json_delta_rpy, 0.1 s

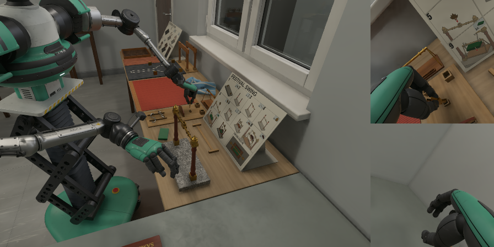R 533 -260 213, 53 -23 -82, 74 -35 58, 35, tips 15 22 125, 24 72 125, 6 72 125, -10 41 66, -22 40 59. L 516 407 70, 0 1 -100, -89 -45 -1, 0, tips 13 -38 124, 17 -50 125, 6 -45 63, -10 -42 56, -22 -42 51. Base. Camera 643 -688 697, -12 81 -58, 99 15 1

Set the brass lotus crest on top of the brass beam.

{"right": {"grip": 0.37}, "left": {"position": {"x": -0.3, "y": -0.7, "z": 0.6}, "thumb": {"thumb_x": 1.0, "thumb_y": 1.6, "thumb_z": 0.2}, "index": {"index_x": -0.2, "index_y": -2.0, "index_z": 0.9}}}
